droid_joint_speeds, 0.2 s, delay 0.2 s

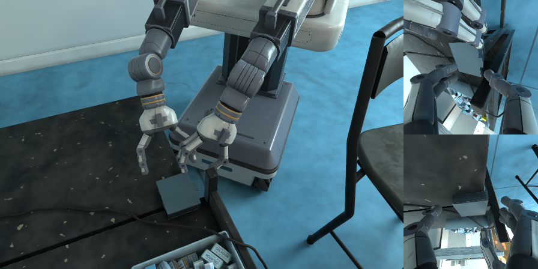R joints -5 72 67 31 -47 -142, 619 -25 56, 43 42 -80, -66 75 4, 109, tips 0 -63 145, 12 63 146, -12 63 146. L joints -6 76 50 17 -44 -58, 628 57 83, 51 -26 -82, -42 76 -50, 48, tips 0 34 145, 12 -32 146, -12 -32 146. Torso joints 355. Camera 1030 233 668, -64 -26 -73, -39 92 1

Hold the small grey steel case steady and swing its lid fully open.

[-0.04, -0.08, 0.055, 0.05, 0.06, -0.06, 0.22, 0.000, 0.031, 0.004, 0.000, -0.022, -0.001, 0.000, -0.022, -0.001, -0.03, -0.13, 0.023, 0.02, 0.13, -0.02, 0.61, 0.000, 0.000, 0.000, 0.000, 0.000, 0.000, 0.000, 0.000, 0.000, 0.000]
